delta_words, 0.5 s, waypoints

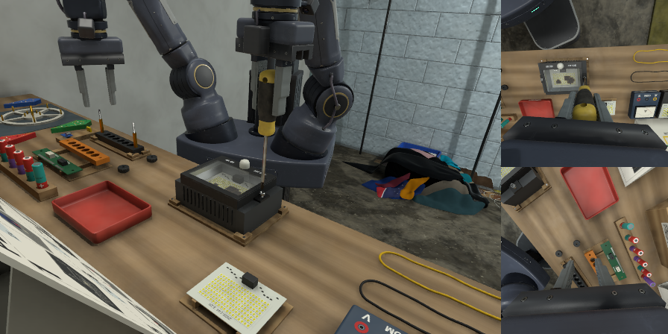R -307 190 691, 0 100 0, -89 1 -45, 39. L 35 136 514, 0 100 0, 70 0 -71, 33. Base. Camera 1163, 2 43 90, 100 -5 0

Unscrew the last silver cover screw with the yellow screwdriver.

R right 0 tipaway 0 L right 2 near 2 cw 65 close 33 B500500500
